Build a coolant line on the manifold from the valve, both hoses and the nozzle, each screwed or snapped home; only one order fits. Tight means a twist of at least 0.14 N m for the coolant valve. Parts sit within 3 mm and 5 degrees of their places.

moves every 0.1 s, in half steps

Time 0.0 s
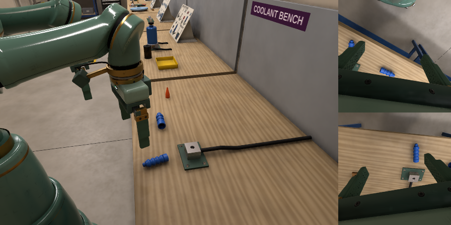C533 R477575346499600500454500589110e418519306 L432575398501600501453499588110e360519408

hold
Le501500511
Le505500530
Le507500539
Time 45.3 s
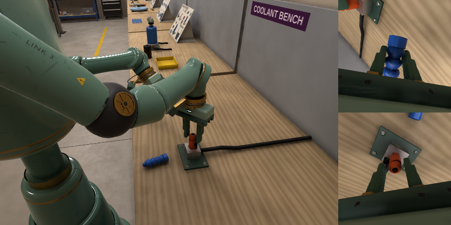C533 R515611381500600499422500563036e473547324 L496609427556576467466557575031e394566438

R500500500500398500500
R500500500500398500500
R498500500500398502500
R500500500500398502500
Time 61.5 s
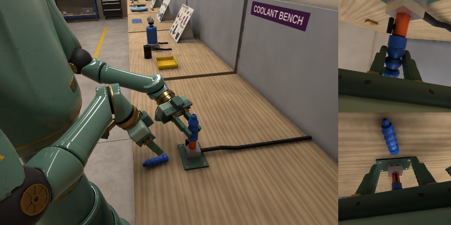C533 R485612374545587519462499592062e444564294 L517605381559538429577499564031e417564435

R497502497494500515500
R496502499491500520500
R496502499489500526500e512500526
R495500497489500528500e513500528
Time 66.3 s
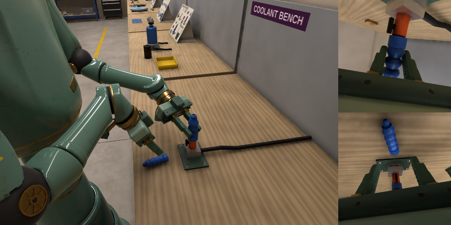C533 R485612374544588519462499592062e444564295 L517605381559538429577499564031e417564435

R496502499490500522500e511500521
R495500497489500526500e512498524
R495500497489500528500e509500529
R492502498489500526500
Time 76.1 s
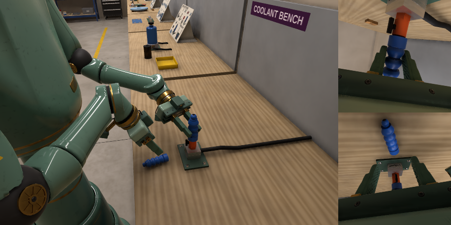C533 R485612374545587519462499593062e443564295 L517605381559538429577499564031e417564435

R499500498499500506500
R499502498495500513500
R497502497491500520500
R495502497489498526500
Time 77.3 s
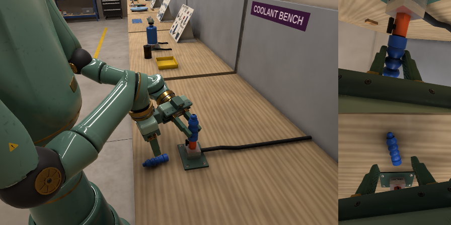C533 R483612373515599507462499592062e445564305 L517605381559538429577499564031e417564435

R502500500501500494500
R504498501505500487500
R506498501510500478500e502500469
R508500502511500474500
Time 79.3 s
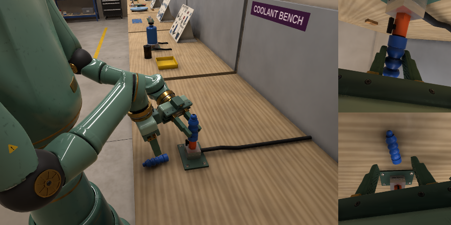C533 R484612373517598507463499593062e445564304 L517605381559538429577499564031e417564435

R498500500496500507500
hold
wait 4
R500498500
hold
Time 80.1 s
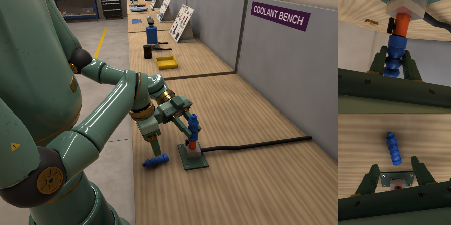C533 R483612373515599506463500593062e445564305 L517605381559538429577499564031e417564435

hold
hold
R502500499503500495500
R504500501505500487500
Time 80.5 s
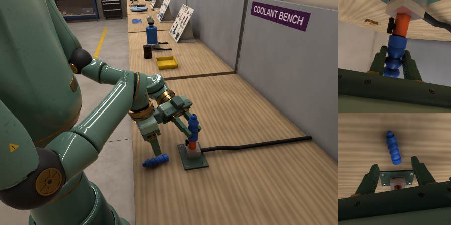C533 R484612373518598508463499593062e445564305 L517605381559538429577499564031e417564435

R504500501507500479500
R504498501511500474500
R506498501513498472500
R506498501513498474500
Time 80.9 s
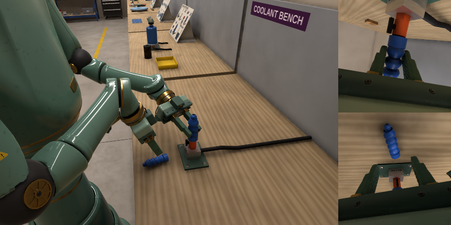C533 R485612374536592515462499592062e444565298 L517605381559538429577499564031e417564435

R504498501509500480500
R504498501506500483500
R502498500504500491500
hold
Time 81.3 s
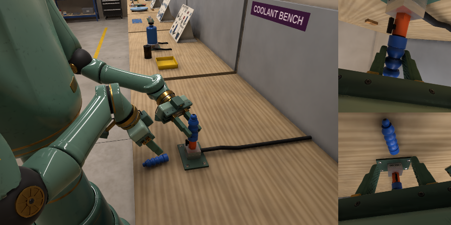C533 R485612374545587519462499592062e443564295 L517605381559538429577499564031e417564435

hold
hold
R500502498496500507500
R499502498494500515500
R496502499491500520500e512498519
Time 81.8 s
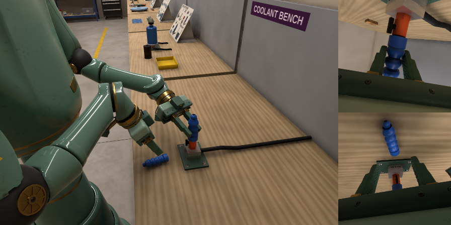C533 R485612374541589518462499592062e443565296 L517605381559538429577499564031e417564435

R495502497487500526500
R495502497489500528500
R495502497489500526500
R496500499491500520500
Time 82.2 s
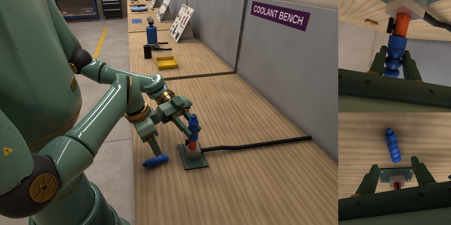C533 R484612373522597510462499592062e445564302 L517605381559538429577499564031e417564435

R498500500492500515500
R500500498496500509500
hold
R500500500
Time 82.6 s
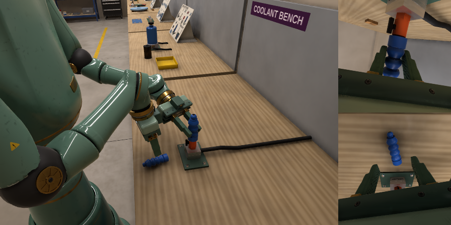C533 R484612373514599506462500592062e445564305 L517605381559538429577499564031e417564435

hold
R500500500500500498500
R502500499504500493500
R504500499505500487500
R504500501509500480500
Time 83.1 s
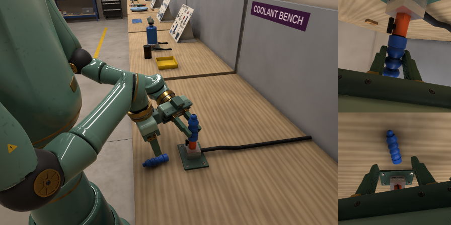C533 R484612373520598508462500592062e445564304 L517605381559538429577499564031e417564435

R505498503513500474500
R505496503513500472500
R506496501511500472500
R504498501510500478500
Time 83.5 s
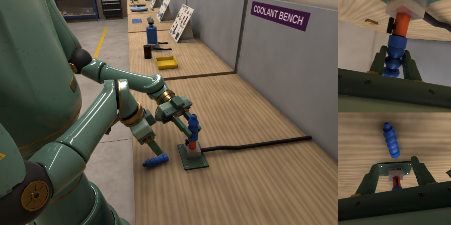C533 R485612374539591516462500592062e443564297 L517605381559538429577499564031e417564435

R501498502508500485500
R502500500504500493500
hold
hold
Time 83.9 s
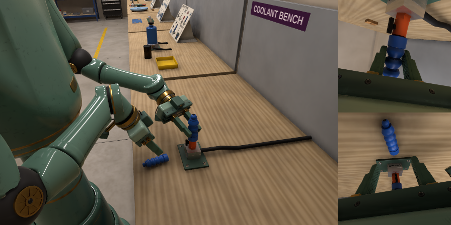C533 R485612374545587519462499592062e442564295 L517605381559538429577499564031e417564435

hold
R500500500497500505500
R498500500495500513500
R497500497491500520500e511500521
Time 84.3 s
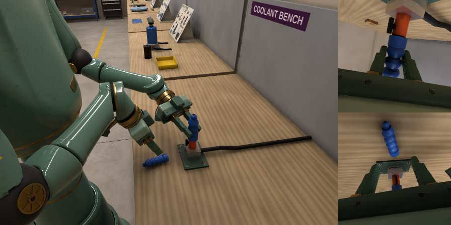C533 R485612374541590518462499592062e442564296 L517605381559538429577499564031e417564435

R495502495487500526500
R495502497489500528500
R496502499489500528500
R496500499490500522500
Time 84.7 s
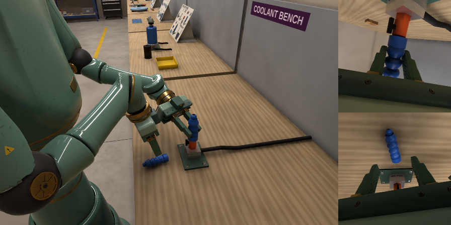C533 R484612374520598509462499592062e444565303 L517605381559538429577499564031e417564435

R498500500492500515500
R499500498496502507500
hold
hold
hold
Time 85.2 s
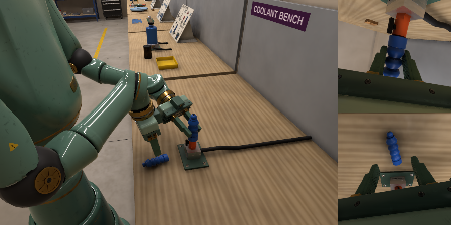C533 R484612373515599506463500593062e445565306 L517605381559538429577499564031e417564435

R502500500503500495500
R504500501505498487500
R506500501509498480500
R506498501513500474500
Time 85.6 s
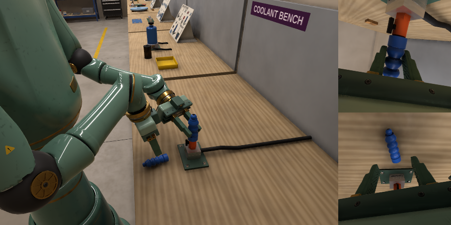C533 R484612374522597509462500592062e444565302 L517605381559538429577499564031e417564435

R506498501511500472500
R506498501511500474500
R504498501509500480500
R504498501508500485500
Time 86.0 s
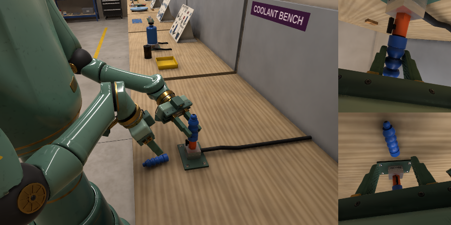C533 R485612374541589518462499593062e442565296 L517605381559538429577499564031e417564435

R502500500504498491500
hold
hold
hold
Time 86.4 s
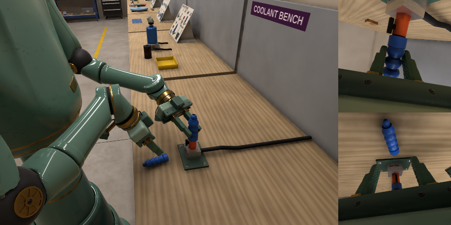C533 R485612374545587520461499592062e442564295 L517605381559538429577499564031e417564435

R500500500498500508500e509498506
R498500500494502515500e511500513
R496500499491502520500
R495502497489500526500
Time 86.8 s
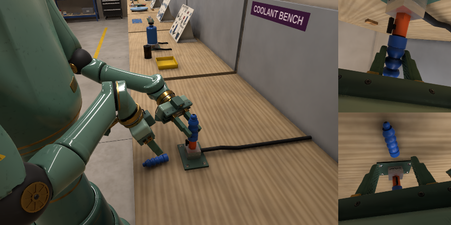C533 R485612374536592516462499593062e444564297 L517605381559538429577499564031e417564435

R492502498489500528500
R495502497487500526500
R496498499490500522500
R498498500494500517500
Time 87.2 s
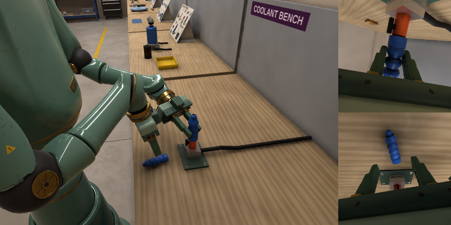C533 R484612374518598508462499593062e445565304 L517605381559538429577499564031e417564435

hold
hold
hold
R500500500501500494500
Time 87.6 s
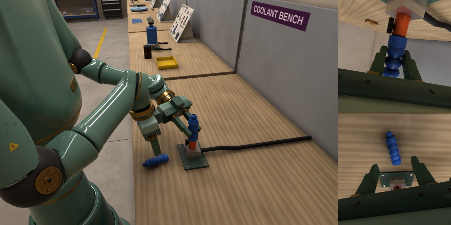C533 R484612374515599507462499593062e445565306 L517605381559538429577499564031e417564435

R502500500505500487500
R506498500510502478500
R506498501511500474500
R506498501511500472500
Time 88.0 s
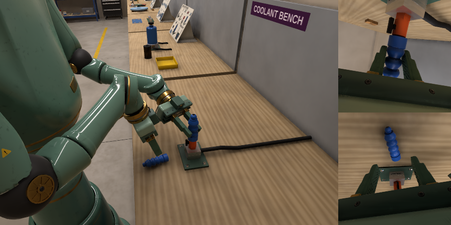C533 R484612374529595512462499593062e443565301 L517605381559538429577499564031e417564435

R504500501511500474500
R502500499510500478500
R502498499506500483500
R502498500
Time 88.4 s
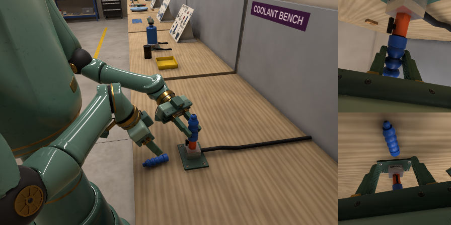C533 R485612374544588518462500593062e442565295 L517605381559538429577499564031e417564435

R502500500502500499500
hold
hold
R499500498496500507500
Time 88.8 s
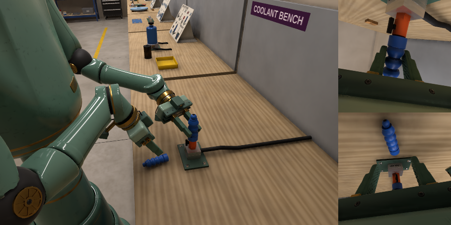C533 R485612374545587519462499593062e442565295 L517605381559538429577499564031e417564435

R499502498492500515500e509498513
R496502499491500520500e511498521
R496500499489500526500e509502529
R494500499489500528500e508502533
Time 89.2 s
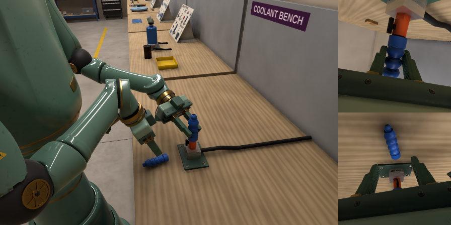C533 R484612374532594513462500593062e443565299 L517605381559538429577499564031e417564435

R495502497489500526500
R497500497491500520500
R498500500492500515500
R500500500496500509500
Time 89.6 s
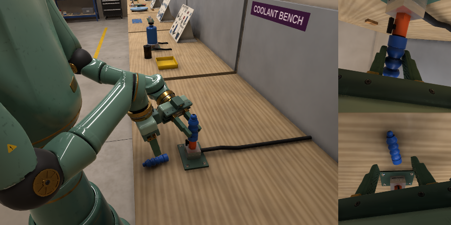C533 R484612373517598507462500593062e445565305 L517605381559538429577499564031e417564435

hold
hold
hold
R502500500504500493500
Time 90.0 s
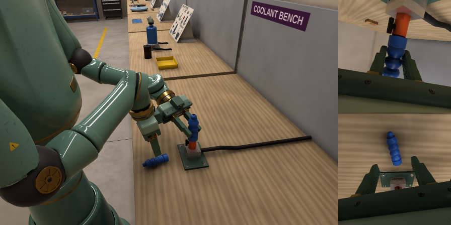C533 R484612373515599506462500593062e445565306 L517605381559538429577499564031e417564435

R502500500506500485500
R504498501509500480500
R505498503513500474500
R506498501513500472500
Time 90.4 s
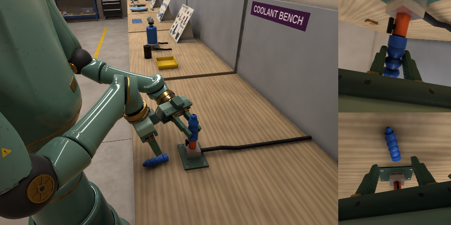C533 R484612374529595512462500593062e443565300 L517605381559538429577499564031e417564435

R506498501511498474500
R504498501509498480500
R504498501508500485500
R502498500504500491500
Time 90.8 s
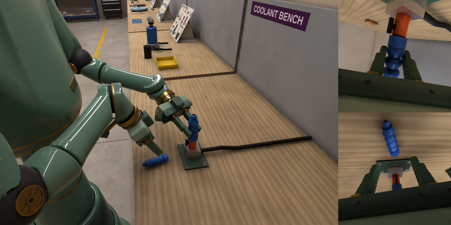C533 R485612374543588519462499592062e442564295 L517605381559538429577499564031e417564435

hold
hold
hold
R498500500496500507500
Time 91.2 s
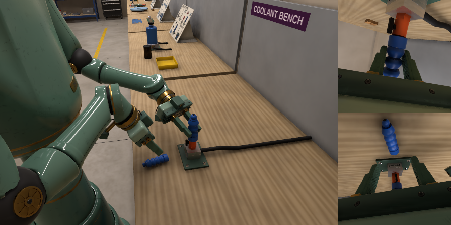C533 R485612374544588519462499592062e442564295 L517605381559538429577499564031e417564435

R499502498494500515500
R499502498491502520500
R497502497489502526500e509500529
R494500499489500528500e512500532
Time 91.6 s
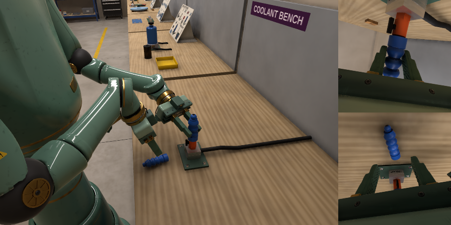C533 R484612374532594514462499593062e443565299 L517605381559538429577499564031e417564435

R494500499487500526500
R495502497490500522500
R497500497494500515500
R498500500496500507500
